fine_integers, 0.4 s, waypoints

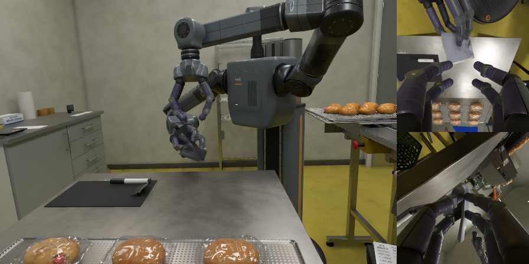R 496 66 936, 36 92 -17, -70 39 60, 0, tips 22 -6 177, 22 12 178, -22 9 177, -22 -9 177. L 531 120 1063, 9 9 -99, -70 71 0, 44, tips 22 32 176, 22 -31 176, -22 -31 176, -22 31 176. Camera 1078 826 1192, -61 -76 -20, -77 63 -5
49578,6585,93622,-5253,18759,13074,0,2190,-641,17699,2211,1169,17774,-2211,946,17732,-2211,-862,17725,53109,12003,106286,-11460,27949,707,4377,2203,3159,17568,2211,-3137,17568,-2211,-3137,17591,-2211,3131,17591

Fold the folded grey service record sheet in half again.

49750,6720,93797,-5578,18893,12327,34,2199,391,17227,2211,-631,16975,-2211,-760,16941,-2211,794,16998,53330,11609,106480,-11613,27971,644,4407,2203,3160,17539,2211,-3176,17577,-2211,-3120,17600,-2211,3115,17601
